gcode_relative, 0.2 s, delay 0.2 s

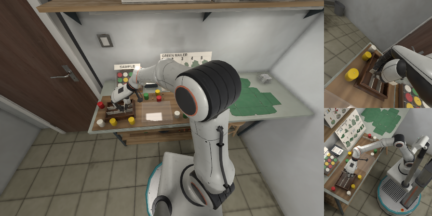R 401 504 97, 7 10 -99, -35 93 7, 0, tips 21 58 177, 34 76 178, 9 77 178, -15 61 79, -31 60 72. Camera 13 171 697, 58 10 -81, 18 -98 0

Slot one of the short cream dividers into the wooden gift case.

G91 G1 X-0.3 Y-0.3 Z-1.0 A0.1 B0.3 C0.1 S0.0
